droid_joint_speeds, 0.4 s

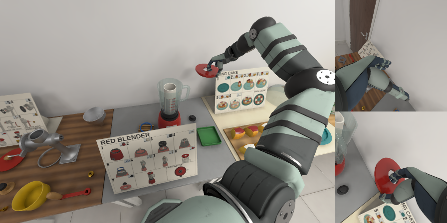R joints 145 65 46 65 68 -19 -90, 517 -528 356, 0 0 -100, 100 3 0, 39, tips 12 14 104, 20 65 105, 6 65 105, -8 36 47. L joints 168 47 67 80 74 -23 30, 491 262 694, 55 -77 -33, -70 -64 32, 81, tips 13 10 103, 18 -89 104, 3 -89 105, -11 -90 102. Torso joints 797. Base. Head -28 49. Camera 122 -38 708, 58 -31 -75, -48 -88 0

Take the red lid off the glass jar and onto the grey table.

[-0.66, 0.02, -0.07, -0.28, -0.70, -0.13, 0.04, 0.70, 0.000, 0.000, 0.000, 0.000, 0.000, 0.000, 0.000, 0.000, 0.000, 0.000, 0.000, 0.000, 0.01, 0.00, 0.00, 0.00, 0.00, 0.00, 0.00, 0.00, 0.000, 0.000, 0.000, 0.000, 0.000, 0.000, 0.000, 0.000, 0.000, 0.000, 0.000, 0.000, 0.000, 0.000, 0.000, 0.000, 0.00, 0.00]
